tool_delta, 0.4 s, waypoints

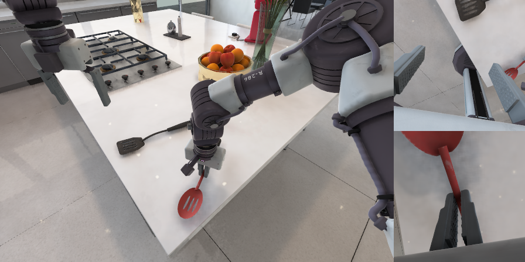R 24 514 315, 0 100 0, -92 0 38, 8. L -289 254 376, 0 100 0, 100 0 -7, 104. Head 4 44. Camera 532, 0 70 72, 100 0 0

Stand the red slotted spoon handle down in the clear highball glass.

R468503360465513538492 L500500500500500500500
